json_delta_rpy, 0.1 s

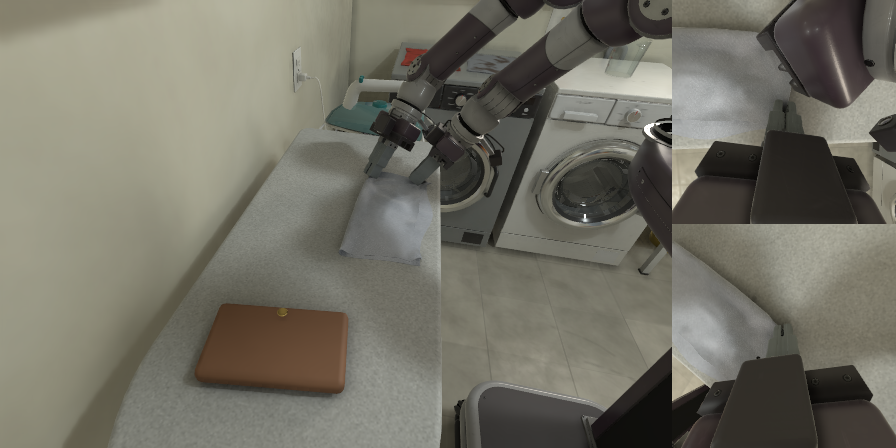R 582 -219 898, 36 43 -82, 70 -71 -6, 2. L 483 -223 898, 51 -5 -86, -19 -98 -5, 6. Camera 522 494 1314, 15 -77 -62, -98 -21 3

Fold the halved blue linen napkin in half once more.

{"right": {"position": {"x": -0.2, "y": 0.1, "z": 0.9}}, "left": {"position": {"x": -0.1, "y": -0.1, "z": 0.9}}}
